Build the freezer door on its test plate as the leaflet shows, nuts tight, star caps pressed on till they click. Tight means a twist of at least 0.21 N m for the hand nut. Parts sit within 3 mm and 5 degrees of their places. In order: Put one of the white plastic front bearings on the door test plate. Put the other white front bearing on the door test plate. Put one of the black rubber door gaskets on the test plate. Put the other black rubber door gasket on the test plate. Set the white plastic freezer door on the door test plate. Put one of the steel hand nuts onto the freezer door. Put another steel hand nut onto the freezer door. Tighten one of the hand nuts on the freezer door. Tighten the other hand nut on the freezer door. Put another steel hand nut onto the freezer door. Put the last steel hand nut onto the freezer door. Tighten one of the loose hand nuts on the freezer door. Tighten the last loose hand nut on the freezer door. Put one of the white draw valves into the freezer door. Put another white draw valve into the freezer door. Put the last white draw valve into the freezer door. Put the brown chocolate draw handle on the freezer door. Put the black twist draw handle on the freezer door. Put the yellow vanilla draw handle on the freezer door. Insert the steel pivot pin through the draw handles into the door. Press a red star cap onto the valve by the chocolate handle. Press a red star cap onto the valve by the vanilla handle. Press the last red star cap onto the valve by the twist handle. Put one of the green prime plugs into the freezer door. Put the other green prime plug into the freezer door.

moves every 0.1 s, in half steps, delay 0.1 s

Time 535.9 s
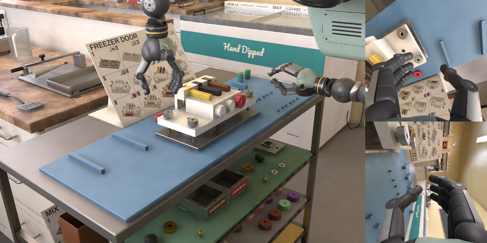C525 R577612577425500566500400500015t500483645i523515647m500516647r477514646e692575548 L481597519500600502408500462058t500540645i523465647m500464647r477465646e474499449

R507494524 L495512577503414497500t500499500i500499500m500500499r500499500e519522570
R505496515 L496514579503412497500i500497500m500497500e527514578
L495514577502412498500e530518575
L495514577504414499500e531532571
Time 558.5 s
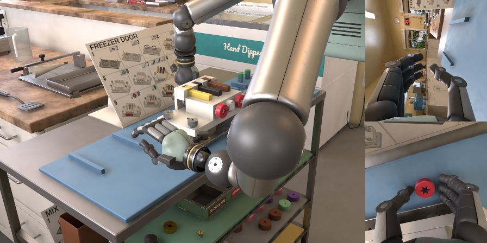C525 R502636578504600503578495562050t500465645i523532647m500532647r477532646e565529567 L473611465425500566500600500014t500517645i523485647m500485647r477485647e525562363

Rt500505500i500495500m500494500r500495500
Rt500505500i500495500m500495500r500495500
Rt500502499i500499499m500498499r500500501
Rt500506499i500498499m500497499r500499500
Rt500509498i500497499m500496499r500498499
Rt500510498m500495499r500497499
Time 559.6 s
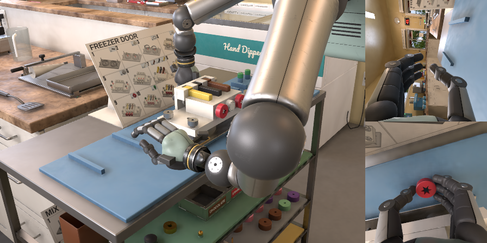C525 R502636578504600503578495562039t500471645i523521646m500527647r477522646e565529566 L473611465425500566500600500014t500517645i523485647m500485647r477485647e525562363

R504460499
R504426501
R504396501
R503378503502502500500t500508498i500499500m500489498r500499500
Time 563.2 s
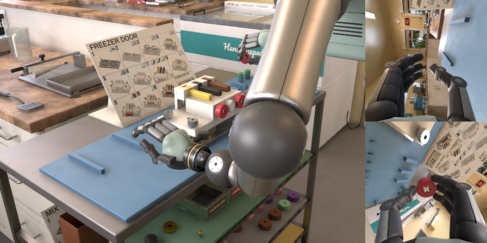C525 R555598591436555554431428492039t500472645i523520646m500528647r477522646e665535597 L473610465425500566500600500014t500517645i523485647m500485647r477485647e524562363

R526500502475528546500
R519502490481522539500
R508508473489514528500e469572481
R502510464495510523500e470586471
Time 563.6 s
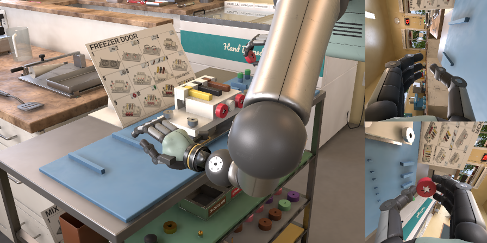C525 R560598589432545557455412516038t500472645i523520646m500528647r477522646e663547594 L473610465425500566500600500014t500517645i523485647m500485647r477485647e524562363

R502510464495510521500e492592453
R504510464495512521500e518596437
R504514454499508520500e527600418
R500520436507504516500e522602404
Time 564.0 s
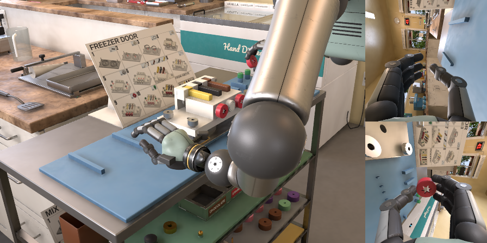C525 R560600581430537561471407522038t500472645i523520646m500528647r477522646e666567581 L473610465425500566500600500014t500517645i523485647m500485647r477485647e524562363

R496526427509502514500e513594398
R490530409511500515500e510590383
R486532390513500515500e513586359
R488534382514500518500e519572342
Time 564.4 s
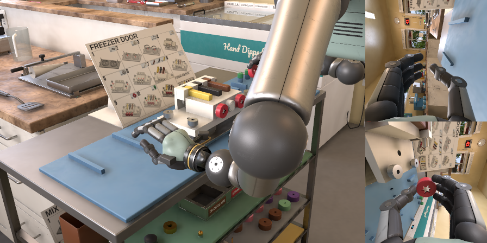C525 R558606564427524564481403516038t500472645i523520646m500528647r477522646e668588555 L473611465425500566500600500014t500517645i523485647m500485647r477485647e524562363

R490536381516500518500e522550339
R487534386516500518500e515532341
R482534391514498518500e504518347
R470534407513498515500e478514380
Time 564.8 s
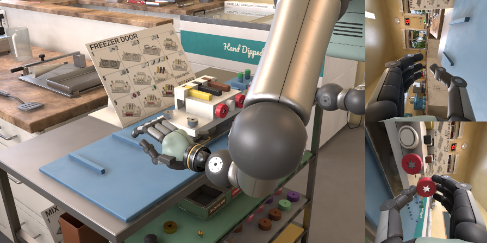C525 R554614538425507566494400504038t500472645i523520646m500528647r477522646e671596520 L473610465425500566500600500014t500517645i523485647m500485647r477485647e524562363

R453524438509498512500
R447514470506498510500
R455508490503500505500
R469504499502500502500
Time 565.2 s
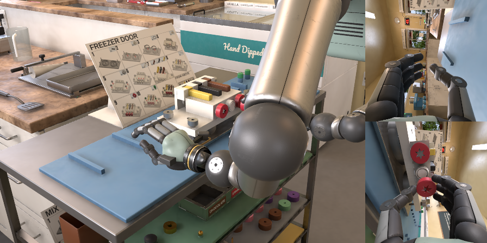C525 R544618526425496566503400497038t500472645i523520646m500528647r477522646e661599508 L473611465425500566500600500014t500517645i523485647m500485647r477485647e525562363

R482502500
R492500500
R498500500
hold
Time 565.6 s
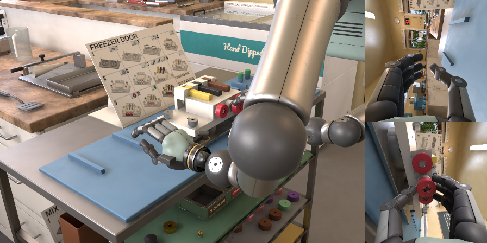C525 R540619526425495566504400497038t500472645i523520646m500528647r477522646e658600508 L473610465425500566500600500014t500517645i523485647m500485647r477485647e525562363

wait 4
R502500502
hold
hold
hold
R496502507502502502500
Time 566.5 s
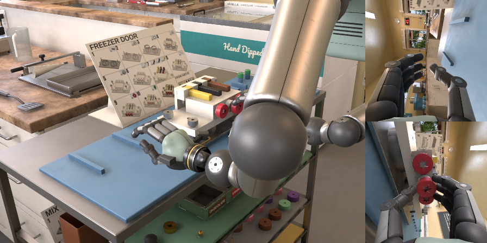C525 R540619526425495566503400497038t500472645i523520646m500528647r477522646e658600508 L473610465425500566500600500014t500517645i523485647m500485647r477485647e525562363

R491504514501504504500
R486500515
R484498515
R489498512
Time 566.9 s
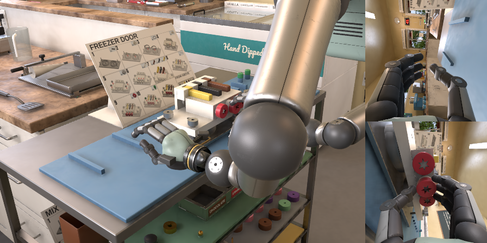C525 R537620529426494567505400496036t500472645i523520646m500526647r477522646e655601508 L473610465425500566500600500014t500517645i523485647m500485647r477485647e525562363

R494500509t500505499r500499500
hold
Rm500492498
hold
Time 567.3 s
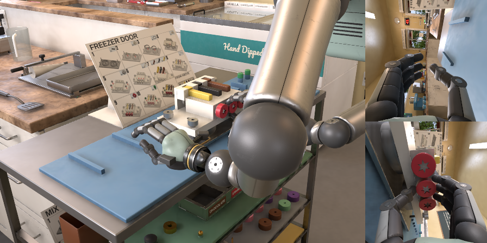C525 R536620530426494567505400496038t500472645i523520646m500527647r477521646e654601508 L473610465425500566500600500014t500517645i523485647m500485647r477485647e525562363

hold
Rt500503499m500496499
Rt500499500m500499500
Ri500501500m500501500r500501500
Rt500499500
Rt500499500i500502500m500501500r500502500
Rt500499500i500502500m500501500r500502500
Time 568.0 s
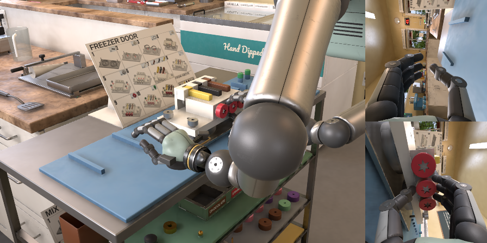C525 R536620530426494567505400496041t500470645i523521646m500529647r477521646e654601508 L473610465425500566500600500014t500517645i523485647m500485647r477485647e525562363

Rt500495500i500506500m500505500r500506500
R502498500t500491500i500512501m500507500r500511501
Rt500492500i500512501r500511501
Rt500496499m500503499
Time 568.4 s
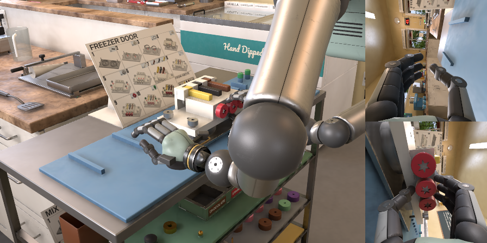C525 R536620530426494567505400496049t500466645i523527646m500533647r477527646e654601508 L473610465425500566500600500014t500517645i523485647m500485647r477485647e525562363

Rt500499500r500504500
hold
R507498495498500498500
R515496489497498495500r500501500
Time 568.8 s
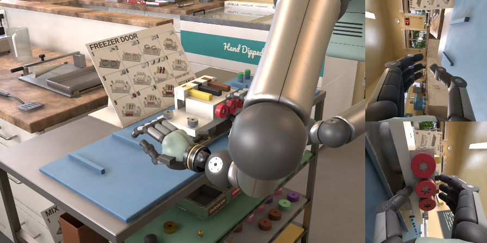C525 R536620530426494567505400496055t500462645i523535647m500535646r477535647e654601508 L473610465425500566500600500014t500517645i523485647m500485647r477485647e525562363

R520496484497498495500
R520498486497498497500
R517498489497498497500
R512500492497498497500
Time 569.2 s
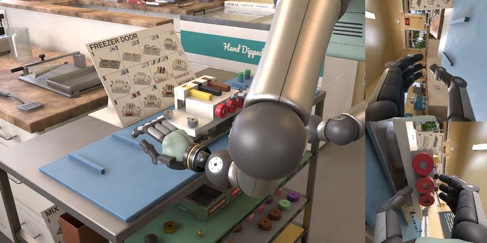C525 R539619527425498566502400499056t500462645i523535647m500535646r477535647e659600508 L473610465425500566500600500014t500517645i523485647m500485647r477485647e525562363

R507500495
R504500499
hold
Rt500502500i500498500m500498500r500498500
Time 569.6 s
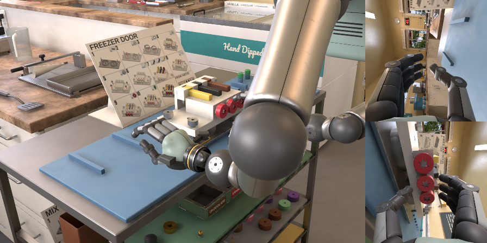C525 R540619526425500566501400500055t500462645i523535647m500535646r477535647e659599508 L473610465425500566500600500014t500517645i523485647m500485647r477485647e525562363

Rt500505500i500495500m500495500r500495500
Rt500509500i500491500m500492500r500491500
Rt500511500i500489500m500490500r500489500
Rt500512500i500488500m500488500r500488500
Rt500513500i500488500m500488500r500488500
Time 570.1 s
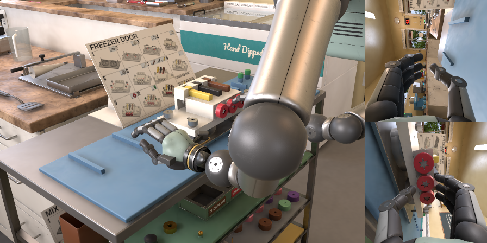C525 R540619526425500566501400500035t500473645i523524647m500525647r477524647e659599508 L473610465425500566500600500014t500517645i523485647m500485647r477485647e525562363

Rt500508500i500494500m500493500r500494500
Rt500506500i500495500m500495500r500495500
Rt500503499i500498499m500499500r500498499
Rt500508497i500495498m500496499r500495498
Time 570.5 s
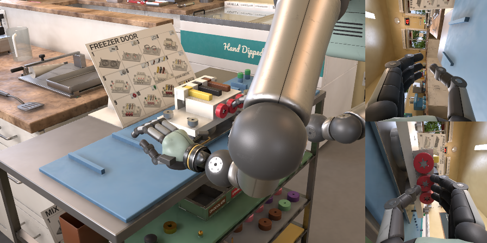C525 R540619526425500566501400500018t500481645i523516647m500517647r477516647e659599508 L473610465425500566500600500014t500517645i523485647m500485647r477485647e525562363

Rt500501500i500499500m500499500r500499500
R496498507t500505499i500498500m500497500r500498500
R489498512t500508497i500496499m500496499r500496499
R487498513t500499500i500501500m500499500r500500501
